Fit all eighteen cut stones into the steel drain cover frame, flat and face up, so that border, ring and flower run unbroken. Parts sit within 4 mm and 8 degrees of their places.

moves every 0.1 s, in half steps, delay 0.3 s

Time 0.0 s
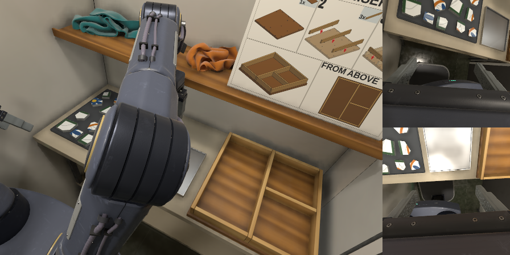C545 R490605364500600500591500458110e492552286 L391632364548583530586462466110e328572278

hold
R502498494
R507494485
R517490470
R526486454 L500498497
R535482438
R541480425
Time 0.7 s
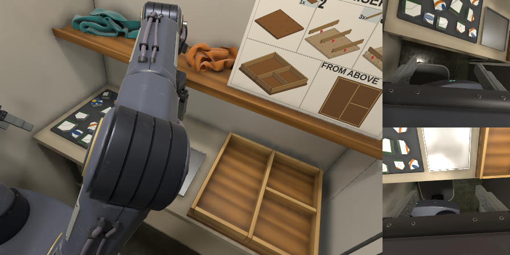C545 R491605363500600500591500458110e491552284 L391632365548583530586462466110e328572278

R546482419
R548480417
R548480417
R545480421
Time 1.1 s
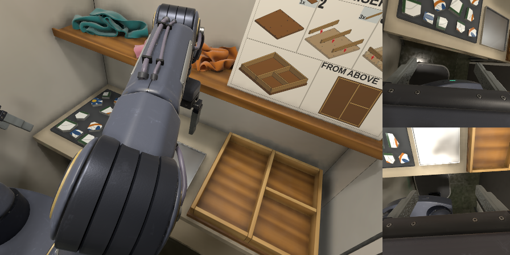C545 R498602350500600500591500458110e489552273 L391632364548583530586462466110e328572278

R545480418
R544478419
R540480427
R538484435
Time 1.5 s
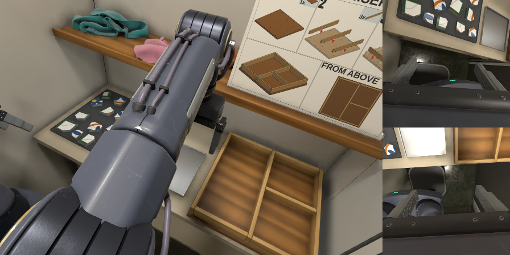C545 R510597331500600500591500458110e485552260 L391632364548583530586462466110e328572278

R530488452
R520490467
R510492482
hold
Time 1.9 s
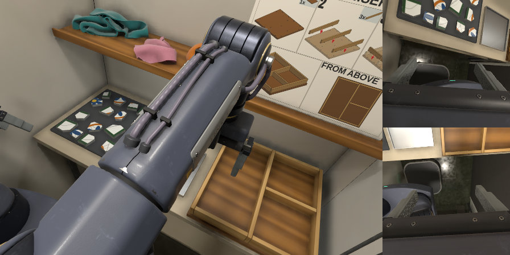C545 R519593316500600500591500458110e480553251 L391632364548583530586462466110e328572278

hold
hold
hold
R500500500 B501499500
B504492500
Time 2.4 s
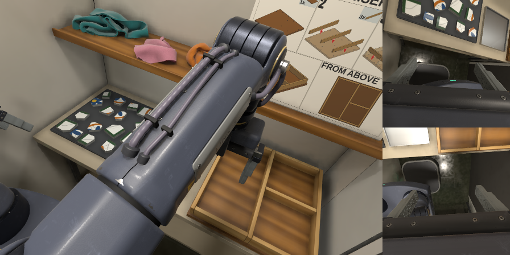C545 R521592313500600500591500458110e478554250 L391632364548583530586462466110e328572278

B511481500
B518468501
B524457501
B528450501
B529449500
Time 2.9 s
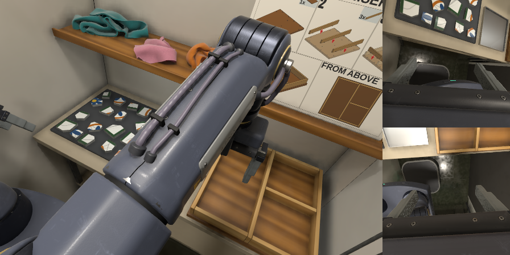C545 R522592313500600500591500458110e482554250 L393632364548582530586462466110e332572278

B529449500
B526453501
B522461501
B516471500
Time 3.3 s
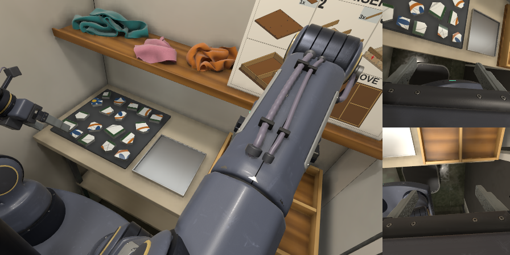C545 R548592315500600500591500458110e506554252 L418632366548583530586462466110e355572280

B509484500
hold
hold
hold
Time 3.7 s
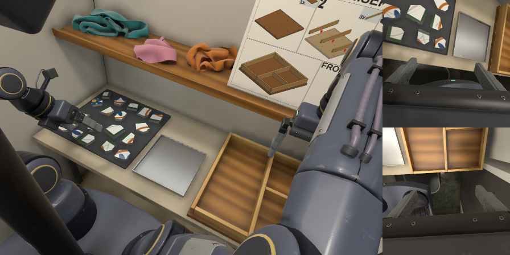C545 R568592317500600500591500458110e525554254 L438632368548583530586462466110e375572281

hold
hold
hold
hold
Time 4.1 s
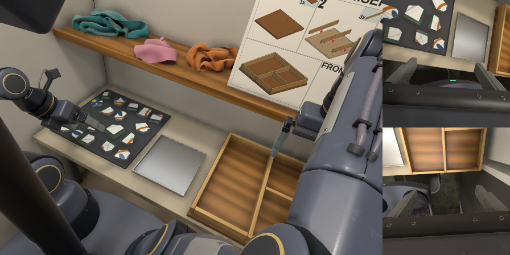C545 R568592317500600500591500458110e526554254 L438632368548582530586462466110e376572281

hold
R500504500 L500498500
R500508500e500508500 Le500510497
R500512500e500516500 Le500518497
R500516500e500520500 Le500522497
R499520502e500522500 Le500522497
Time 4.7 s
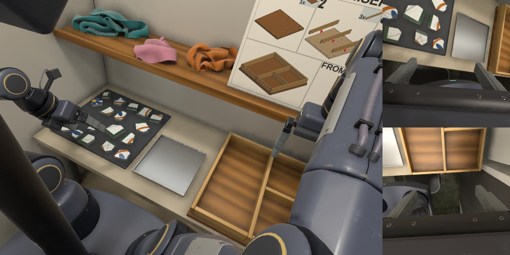C545 R568592317500600500591500458110e526554254 L439632368548583530586462466110e376572281

R499524502e500526500 Le501526498
R500528500e500530500 Le501530498
R500532500e500532500 Le500534500
R500534500e500536500 Le500536500
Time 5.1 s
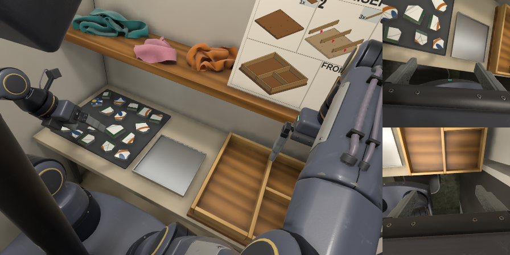C545 R568596317500600500591500458110e526558254 L439632368548583530586462466110e376577281

R500536500e500538500 L500498500e502536501
R500538500e500540500 Le502538501
R499540502e500540500 Le502538504
R497544500e500542500 Le502538504
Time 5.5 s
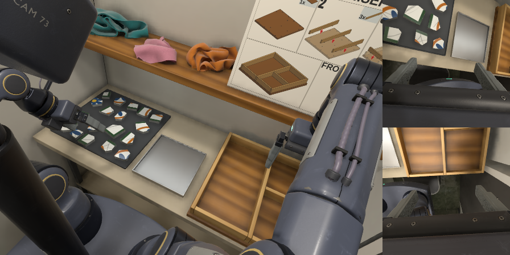C545 R568603317500600500591500458110e526564254 L439632368548583530586462466110e376584281

R500544500e498542499 Le502536504
R500544500e498542499 Le503536505
R500544500e500542500 Le502536507
R500544500e500542500 Le502536507
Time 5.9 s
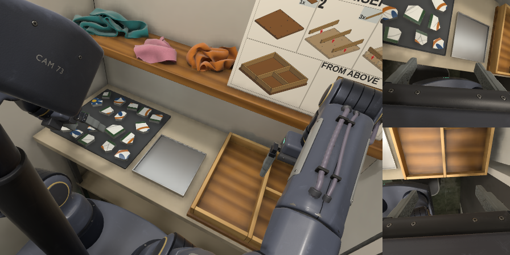C545 R568612317500600500591500458110e526573254 L439632368548583530586462466110e377592281

R500544500e500542500 Le504534508
R498542499e500542500 Le504534508
R498540499e500542500 Le502534510
R499538502e500542500 Le502534510
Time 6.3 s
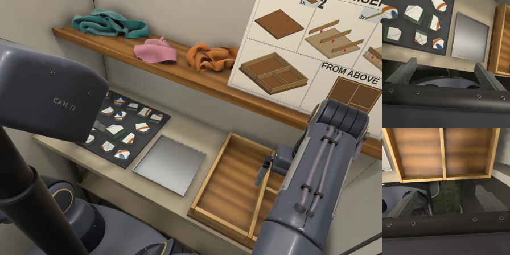C545 R568622317500600500591500458110e526582254 L439632368548583530586462466110e377600282

R499538502e502542501 Le504534511
R500534500e502542501 Le504532511
R500532500e502538501 L499502502e504530511
R500528500e502532501 Le504524508
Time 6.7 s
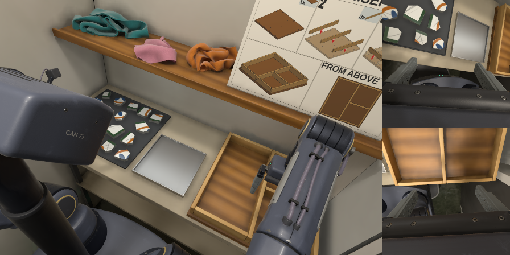C545 R568631317500600500591500458110e526592254 L439632368548583530586462466110e378607284

R500524500e500524500 Le502518507
R500520500e500520500 Le502516507
R500516500e500516500
R500512500e500512500
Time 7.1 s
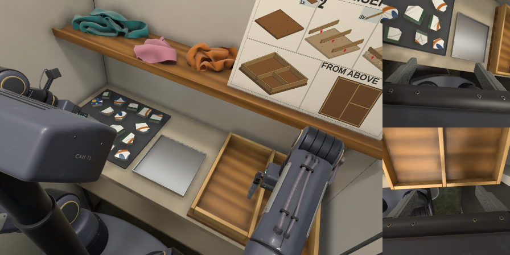C545 R568638317500600500591500458110e526600254 L439632368548583530586462466110e379613286

R500508500e500508500 L500502500
L500502500
hold
hold
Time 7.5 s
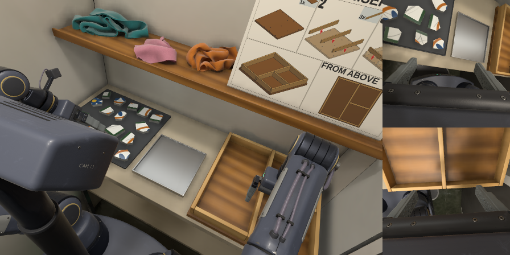C545 R568641317500600500591500458110e526603254 L439632368548583530586462466110e379616287

hold
L501504508
L502508520
L503514537499502502500
L505520551498504506493
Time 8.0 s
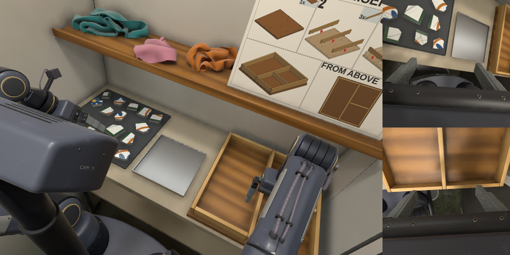C545 R568642317500600500591500458110e526604254 L439632368548583530586462466110e379616288

L507526560497506510500
L508532566497508513486
L507538570494512516500
L505540569493514521489
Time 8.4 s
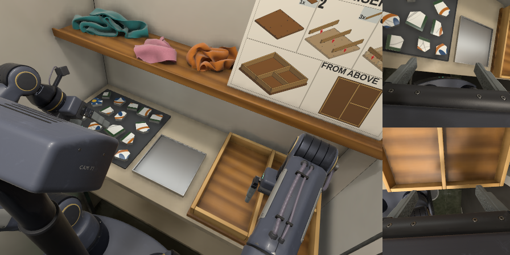C545 R568642317500600500591500458110e526604254 L440635377546584528586464465110e380613293

L504542563492516525500
L504544558491518526493
L503544552492518525500
L502546551491518526494
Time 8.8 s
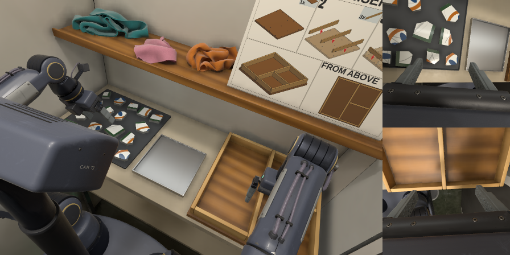C545 R568642317500600500591500458110e526604254 L441644392536591520587474458088e384606310

R498500499 L500546547491518526500
L501548543492516525500
L501554540492516525500
L502558538494516523500
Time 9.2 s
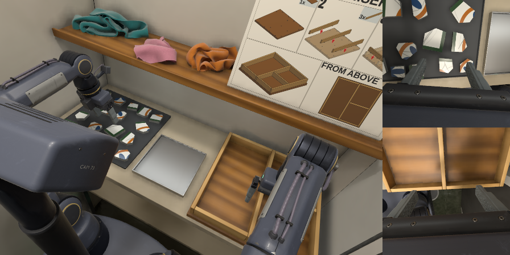C545 R568642317500600500591500458110e526604254 L441654403520598509584488448075e389602329

L503556531494512516500
L503550521498506509503
L501540511499502504500
L500526503
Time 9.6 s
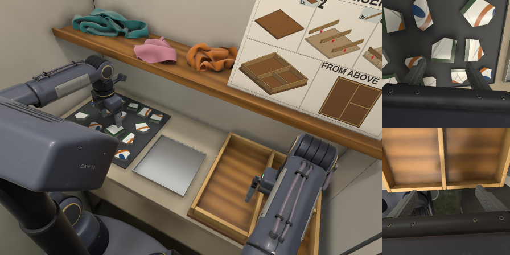C545 R568642317500600500591500458110e526604254 L442665412503600501579498438075e395602346

L500510500
L500502500500500500497
hold
L498498499
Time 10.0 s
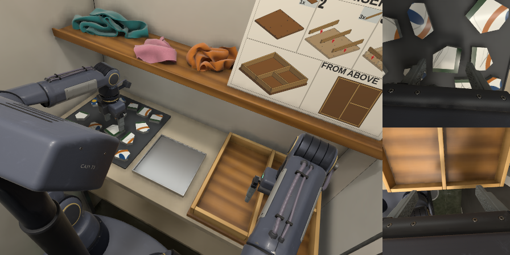C545 R568642317500600500591500458110e526604254 L442673414500600500578500437078e397603352

hold
hold
hold
hold
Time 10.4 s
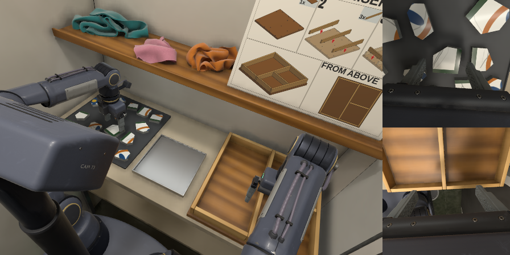C545 R568642317500600500591500458110e526604254 L442673414500600500578500437073e397603352

hold
hold
L500498497
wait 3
L497502497
L497508497503500500500
L498516496
L497522495
L497524495
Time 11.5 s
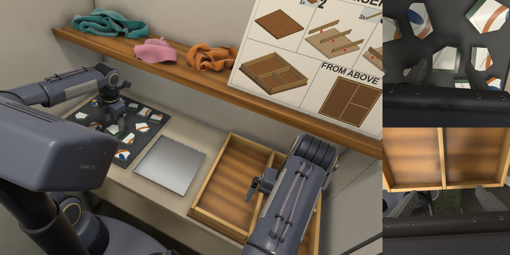C545 R568642317500600500591500458110e526604254 L442673414500600500578500437073e397603352

L497522497
L498516499
L500510500
L500506497
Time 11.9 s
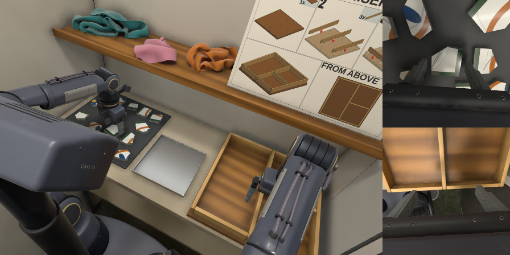C545 R568642317500600500591500458110e526604254 L442678413500600501578500437073e397603351

hold
L498498499
L500498500500500500496
hold
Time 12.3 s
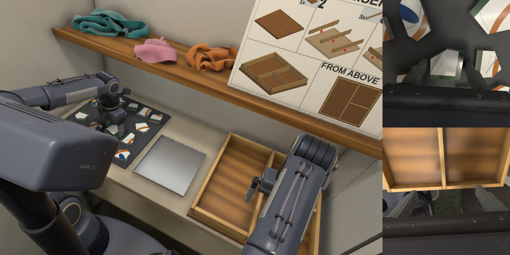C545 R568642317500600500591500458110e526604254 L442680413500600501578500437073e397603352

hold
hold
L498498499500500500496
hold
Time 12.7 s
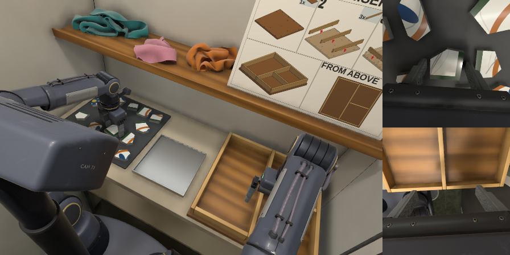C545 R568642317500600500591500458110e526604254 L442680413500600501578500437069e397603352

L498498499500500500496
hold
L498500499500500500496
hold
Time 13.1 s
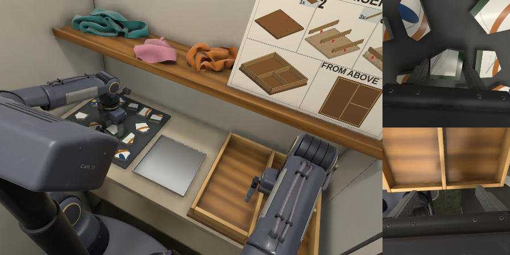C545 R568642317500600500591500458110e526604254 L442680413500600501578500437061e397603352

L498500499500500500496
hold
L498500499500500500496
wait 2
L498498499
L498494499
L498488499
L500484497
L504482493
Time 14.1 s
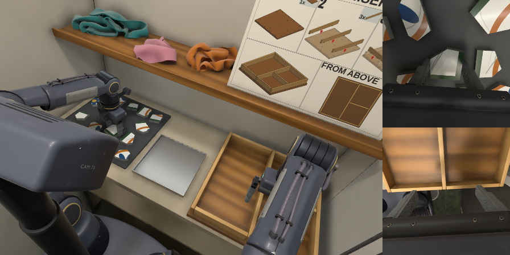C545 R568642317500600500591500458110e526604254 L442680413500600501578500437059e397603352

L512478489
L534480471501496498500
L556486451501494498500
L570492438500494500500
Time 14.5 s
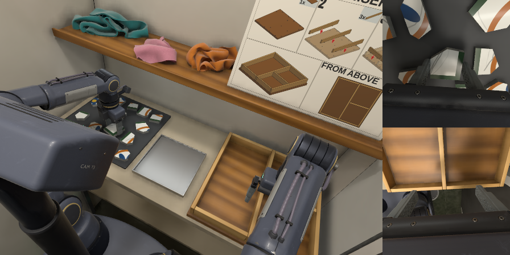C545 R568642317500600500591500458110e526604254 L442678413500600500578500437059e397603351

L576496430500494500500
L577498429500492500500
L578498427498492499500
L583500426498492499500
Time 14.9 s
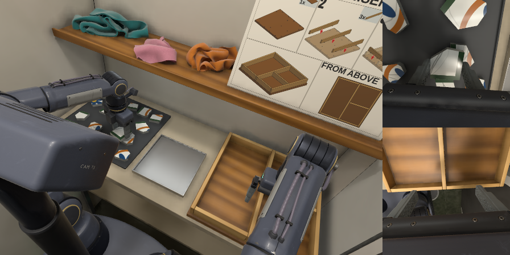C545 R568642317500600500591500458110e526604254 L452675404500600501580501440059e398603350

L581500427500492500500
L579500430500494500500
L577500432498494499500
L576502430498492499500
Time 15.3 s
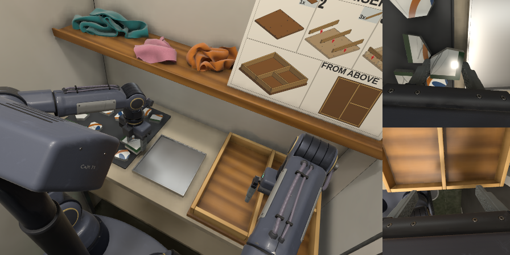C545 R568642317500600500591500458110e526604254 L468675391500600501583501444059e402602352

L574500429500492497500
L573500428501494498500
L573504431500494500500
L568508437498494499500
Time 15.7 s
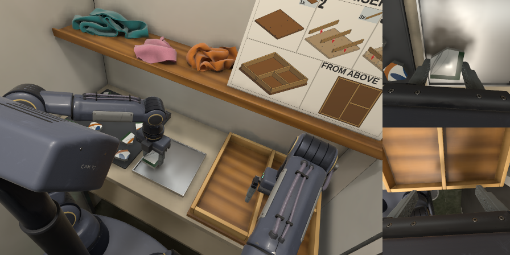C545 R568642317500600500591500458110e526604254 L487675374499600501586501449059e413603357

L556508448498494499500e553510508
L537504465500496497500
L523500475
L510498488
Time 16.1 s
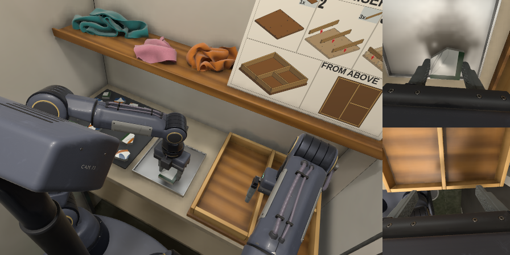C545 R569642317500600500591500458110e526604254 L503677360499600501588501453059e427604359

L501498496500498500500
hold
L497498500500500500500
hold
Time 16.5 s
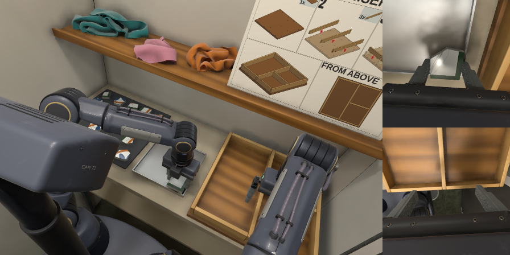C545 R569642317500600500591500458110e526604254 L509677354500600501589500455059e432605359

L500498500
L503498500
L503498500
L503498500
hold
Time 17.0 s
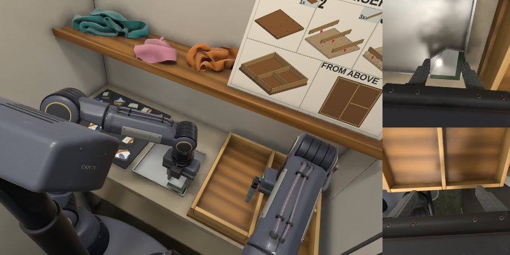C545 R569642317500600500591500458110e526604254 L510677354500600501590500456059e433605359

L500500500
L497502500
L497504500
L498504499
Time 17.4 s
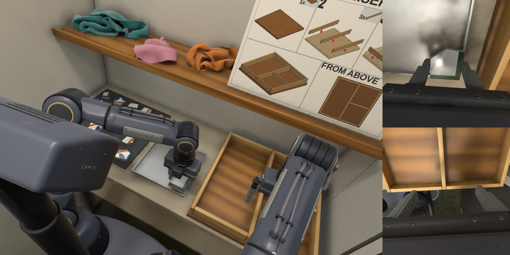C545 R569642317500600500591500458110e526604254 L511677355500600501590500456059e434605359

L498504499
hold
hold
hold
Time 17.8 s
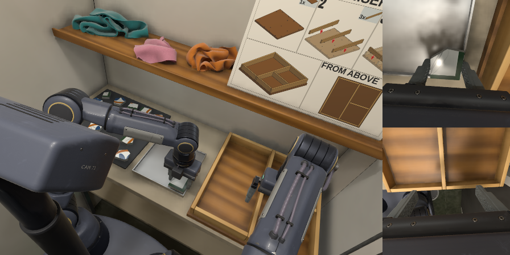C545 R569642317500600500591500458110e526604254 L511678355500600501590500456059e434605360

hold
hold
L497498500
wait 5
L497500497
hold
L497500497
L496500499
L496500499
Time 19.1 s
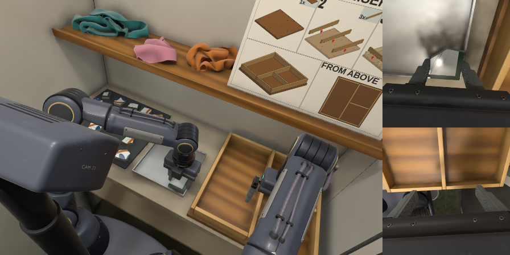C545 R569642317500600500591500458110e526604254 L510679355500600501590500456059e434605360

hold
hold
L498500499500502500514
L498500499500502500509
hold
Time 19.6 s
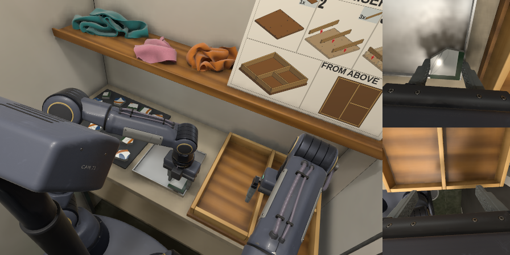C545 R569642317500600500591500458110e526604254 L510679355500600501590500456059e434605360

hold
hold
hold
hold
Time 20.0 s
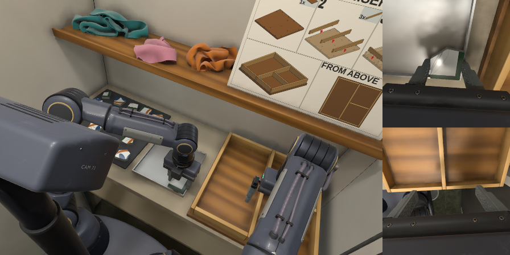C545 R569642317500600500591500458110e526604254 L510679355500600501589500455059e434605360

hold
L498498499
L498494499
L498490499
L495486503
L487484518500504500500
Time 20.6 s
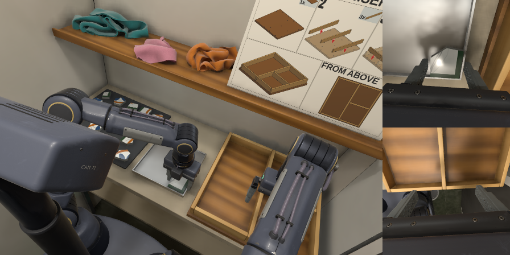C545 R569642317500600500591500458110e526604254 L510679355500600501589500455068e434605360

L475484536500508500500
L457490561500512500500
L445496576500516500503
R497498500 L442500582500520500500
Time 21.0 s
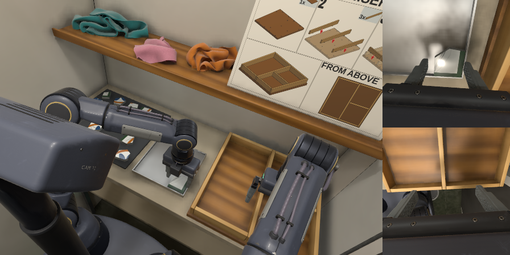C545 R569642317500600500591500458110e526604254 L509676357500600501588500453068e432605360

L442500582500520500500
L442498582500518500496
L441498581500518500500
L441498581500520500500
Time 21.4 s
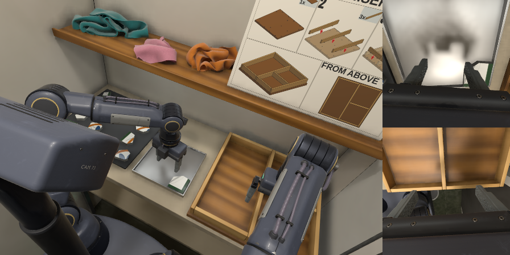C545 R569642317500600500591500458110e526604254 L498676373500600500582500442071e422605362

L442498579502520501500
L444498581502518501500
L444498581500518500500
L441496584500520500500
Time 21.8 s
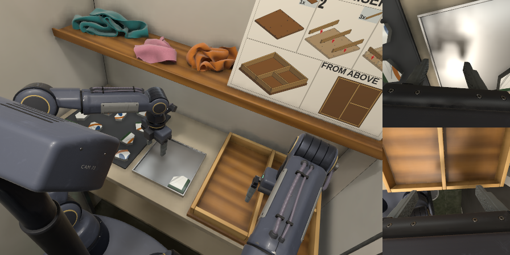C545 R569642317500600500591500458110e526604254 L485675391501600500573499431065e414605363

L441496581502520501500
L442498582502518501503
L444498583501518498500e487518528
L444498583501518498500
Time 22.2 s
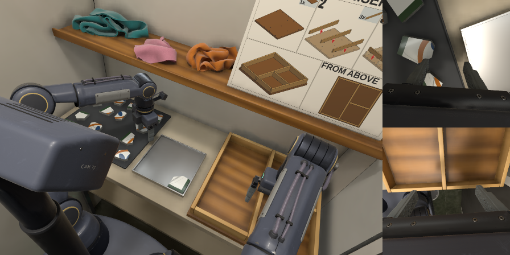C545 R569642317500600500591500458110e526604254 L473675409500600500562499422065e409607365

L444500581502518501500
L444500581502520501503
L442498582502520501495
L441498584500518500500
